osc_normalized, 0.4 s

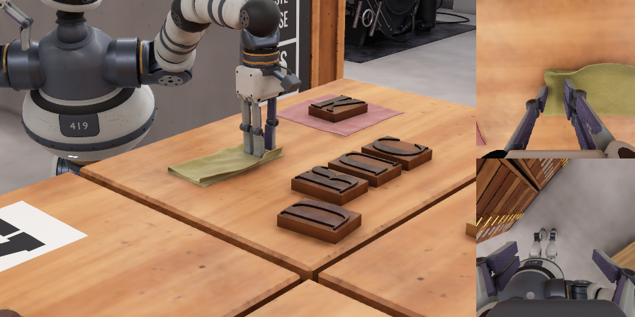R 279 -115 150, 0 0 -100, 0 -100 0, 120. L 509 417 20, 1 0 -100, 69 -73 0, 28. Camera 1858 372 529, -93 0 -37, 1 100 -2

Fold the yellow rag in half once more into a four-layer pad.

[0.000, 0.000, 0.000, 0.000, 0.000, 0.000, -1.00, 0.008, -0.009, 0.003, -0.005, 0.011, -0.001, 0.85]
